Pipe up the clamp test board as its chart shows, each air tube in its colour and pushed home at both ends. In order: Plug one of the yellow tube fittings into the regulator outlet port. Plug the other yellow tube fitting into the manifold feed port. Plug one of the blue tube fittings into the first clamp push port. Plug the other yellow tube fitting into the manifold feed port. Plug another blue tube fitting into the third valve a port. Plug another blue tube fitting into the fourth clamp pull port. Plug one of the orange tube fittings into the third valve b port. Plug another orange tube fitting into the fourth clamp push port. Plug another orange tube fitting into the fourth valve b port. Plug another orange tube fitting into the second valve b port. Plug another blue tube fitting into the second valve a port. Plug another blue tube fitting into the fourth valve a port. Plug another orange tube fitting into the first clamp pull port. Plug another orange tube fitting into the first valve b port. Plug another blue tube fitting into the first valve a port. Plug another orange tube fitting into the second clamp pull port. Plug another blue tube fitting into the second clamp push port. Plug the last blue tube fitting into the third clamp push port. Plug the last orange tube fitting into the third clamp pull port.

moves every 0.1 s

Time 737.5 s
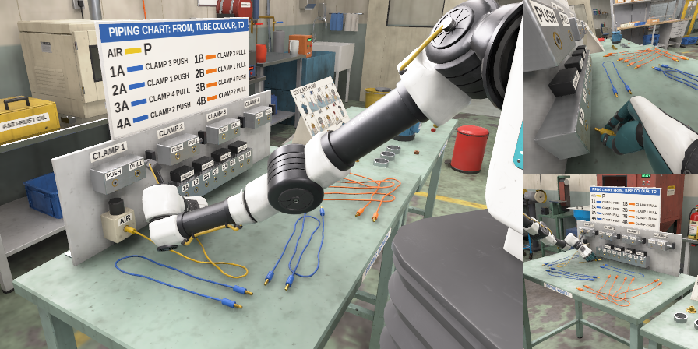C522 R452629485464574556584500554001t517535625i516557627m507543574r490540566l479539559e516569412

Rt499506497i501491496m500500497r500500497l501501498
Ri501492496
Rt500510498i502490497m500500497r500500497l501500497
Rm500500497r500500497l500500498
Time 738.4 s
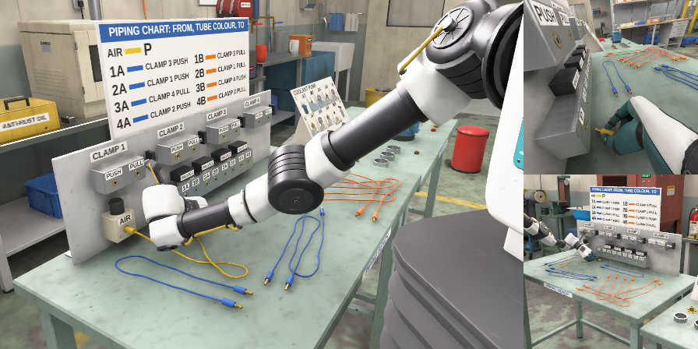C522 R452629485464574556584501554000t517535625i517557626m507543567r490540559l479540554e516569412

R503495498
R504492498m500501499r500501499l500501499
R506489498500499500500t500508498i500491497
R507490497500498500500i500495498m500501500
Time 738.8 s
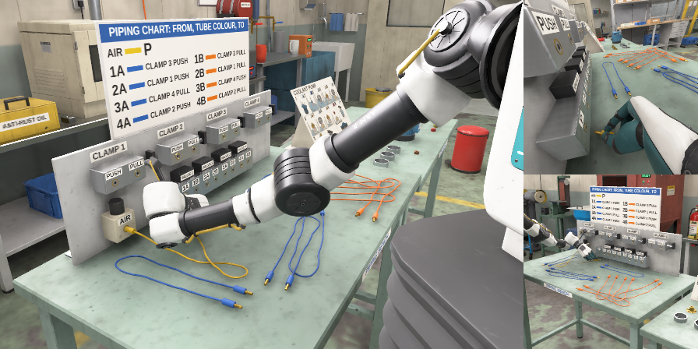C522 R453627484463575555584501554000t516539624i517551625m507544565r490541558l479541553e521572414

R508491497500495500500t499502499m500500501l500500501
R508490496500492500500t500503499r499500501
R508489496500489500500t499502501i500499501m499499509r500499508l500498507
R507488497500488500500
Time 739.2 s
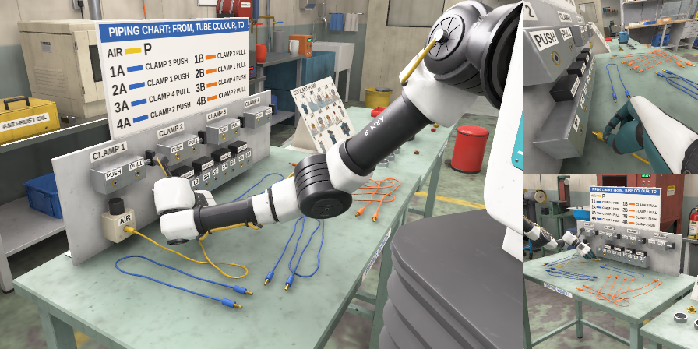C522 R456624483458575551578500563000t515539624i517552625m506544567r490541560l478541555e532576421

R505489498500488500500t500503500m500500507r500499506
R503490498500488500500t501504499i501496499
R502490498500488501500t501509497i502491497m500500498r500500498l501500498
R502491499500487501500m500500497r500500497
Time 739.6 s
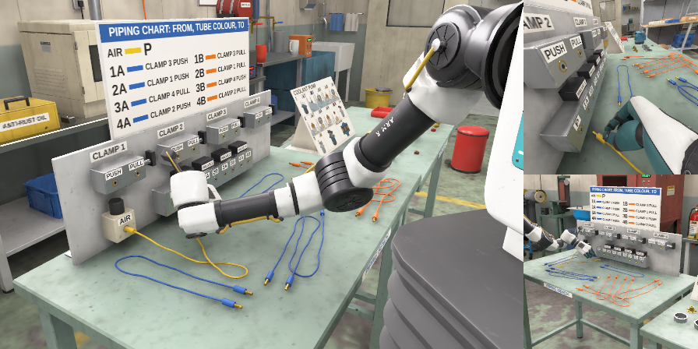C522 R457620482450575543566501575000t515540625i517551626m506544574r490540566l479539559e542577429

R501491500500487500500m500500497r500500497l501500497
R499492501500489500500m500500497r500500497l500500497
R498493501500491500500m500500497r500500497
R497494501501493500500m500500497r500500497l500500498
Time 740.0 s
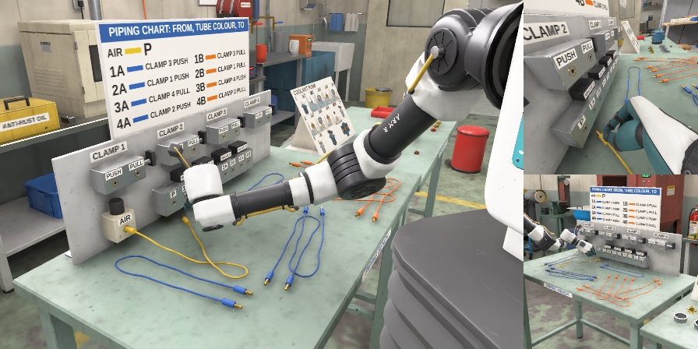C522 R456618482443575535553501585000t515540625i518551626m506544570r490540561l479539555e549574436

R496496501500495500500m500500497r500500497l500501498
R497497501500498500500m500500497r500501498l500501498
Rm500500497r500501498
Rm500501498l500501499
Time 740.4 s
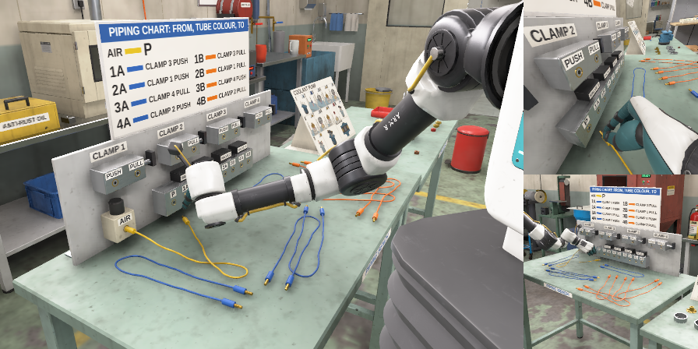C522 R455617483442575533550501587000t515540625i518551626m506544565r490541558l479540553e549573437

Rr500501499l500501499
hold
Rr499501499
hold
R500499499
Rr500501500
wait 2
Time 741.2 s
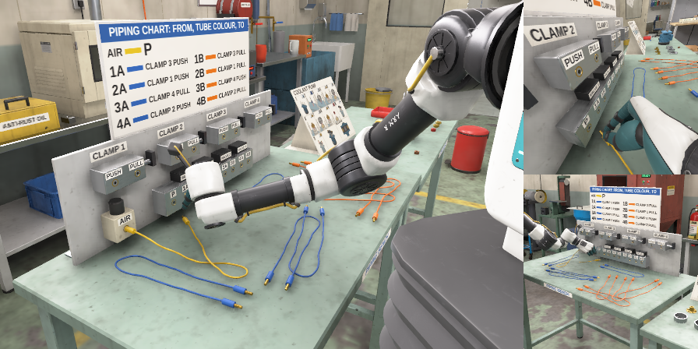C522 R455617483442575533550501587000t515540625i518551626m506545565r490542557l478541552e549573437

R501499498500503500500t500506498i500494498
R501499498499505499500t500498499i499503500m500499504r500500502l501498502
R500500498499508498500t500489500i497516501m500500506r500498506l500499503
R500501499499510498500t500487500m500500506r500499504l501498506
